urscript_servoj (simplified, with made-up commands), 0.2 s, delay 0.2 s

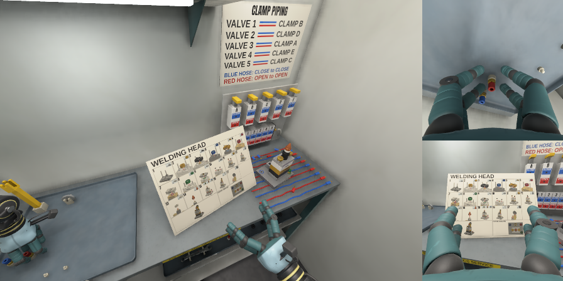R joints -38 37 -22 134 7 9 95, 357 -64 1011, 76 64 7, 64 -77 0, 112, tips 19 -66 131, 19 66 131, -19 66 131, -19 -66 131. L joints 93 117 -117 100 -104 72 -136, 200 616 886, -14 11 -99, -56 -83 -1, 26, tips 19 21 131, 19 -21 131, -19 -21 131, -19 21 131. Torso joints 760. Base. Camera 135 15 1472, 77 12 -62, 16 -99 0
right: servoj([-0.6633, 0.6382, -0.3806, 2.3400, 0.1283, 0.1647, 1.6523])
right: rq_move(0)
right: set_thumb([0.019, -0.066, 0.131])
right: set_index([0.019, 0.066, 0.131])
right: set_middle([-0.019, 0.066, 0.131])
right: set_ring([-0.019, -0.066, 0.131])
left: servoj([1.6147, 2.0361, -2.0403, 1.7447, -1.8175, 1.2585, -2.3783])
left: rq_move(196)
left: set_thumb([0.019, 0.021, 0.131])
left: set_index([0.019, -0.021, 0.131])
left: set_middle([-0.019, -0.021, 0.131])
left: set_ring([-0.019, 0.021, 0.131])
set_torso([0.760])
set_base([0.000, 0.000, 0.0000])

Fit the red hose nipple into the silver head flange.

left: servoj([1.6152, 2.0312, -2.0443, 1.7354, -1.8148, 1.2537, -2.3821])
left: rq_move(207)
left: set_thumb([0.019, 0.018, 0.130])
left: set_index([0.019, -0.017, 0.130])
left: set_middle([-0.019, -0.017, 0.130])
left: set_ring([-0.019, 0.017, 0.130])
